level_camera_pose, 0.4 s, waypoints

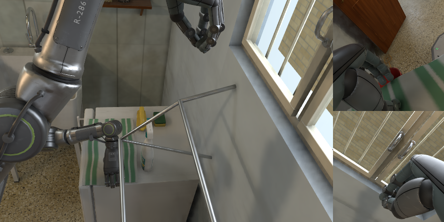R 89 270 514, 27 96 4, 95 -28 14, 0, tips 18 54 146, 27 61 150, 5 59 148, -15 61 145, -33 63 130. L -140 1170 787, 1 100 -3, -15 3 99, 39, tips 17 -27 148, 25 -84 149, 5 -85 149, -15 -85 145, -33 -88 130. Camera 1190, 7 67 74, 99 -11 0
R522567379527596504595472514000t500500500i500500500m500500500r500500500l500500500 L465792447501600497485503599039t500500500i500500500m500500500r500500500l500500500

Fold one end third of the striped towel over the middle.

R522568379527596504595472514001t503524489i496483492m500494497 L465793447501600496485504599034t501496500i500504500m500504500r500504500l500504500
